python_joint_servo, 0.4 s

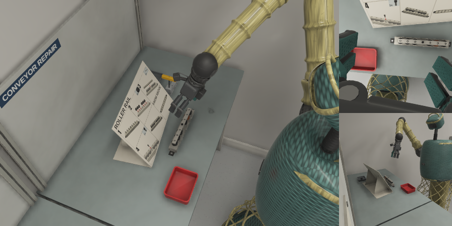R joints 158 30 42 130 120 48 81, 561 -68 1200, 31 10 -95, -13 -98 -15, 112. Torso joints 664. Base. Camera 236 641 2128, 30 -55 -78, -89 -45 -2
arm.servo_j([2.762, 0.523, 0.741, 2.277, 2.089, 0.838, 1.414])
arm.gripper.move(0.112)
torso.move(0.664)
base.move(0.000, 0.000, 0.000)

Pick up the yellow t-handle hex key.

arm.servo_j([2.761, 0.519, 0.741, 2.276, 2.089, 0.839, 1.415])
base.move(0.000, 0.000, -0.120)
